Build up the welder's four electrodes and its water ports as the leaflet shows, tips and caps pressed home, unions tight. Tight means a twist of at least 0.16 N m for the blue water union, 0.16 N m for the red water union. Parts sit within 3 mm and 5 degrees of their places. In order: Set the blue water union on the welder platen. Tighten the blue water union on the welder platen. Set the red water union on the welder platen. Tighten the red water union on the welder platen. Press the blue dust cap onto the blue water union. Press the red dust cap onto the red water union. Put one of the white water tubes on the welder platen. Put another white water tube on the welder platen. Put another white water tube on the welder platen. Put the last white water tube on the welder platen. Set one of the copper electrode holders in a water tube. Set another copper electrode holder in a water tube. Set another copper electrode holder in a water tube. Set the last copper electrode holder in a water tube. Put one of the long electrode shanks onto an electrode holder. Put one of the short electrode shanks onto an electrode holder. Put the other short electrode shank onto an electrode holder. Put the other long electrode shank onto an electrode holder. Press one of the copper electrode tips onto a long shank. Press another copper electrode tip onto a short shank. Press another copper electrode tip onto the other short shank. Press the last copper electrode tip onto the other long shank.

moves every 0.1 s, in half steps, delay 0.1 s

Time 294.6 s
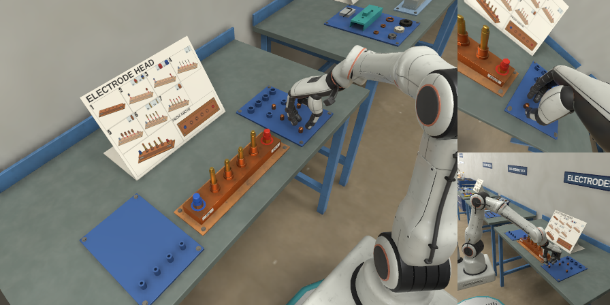C547 R552698461500600500424500565023t521544677i534588678m509588678r486557594l470555584e585589350

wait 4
R501510498
R501520498
R500526500
R500526500
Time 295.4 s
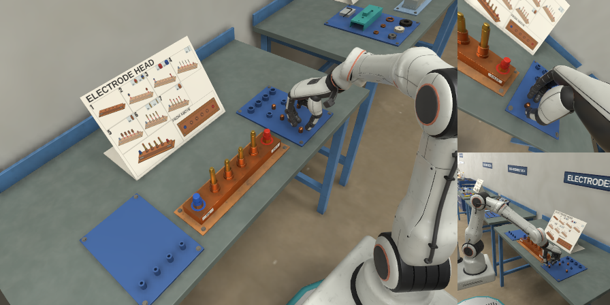C547 R552700461500600500424500565023t521544677i534588678m509588678r486557594l470555584e585589351

R501520498
R501512498
hold
hold
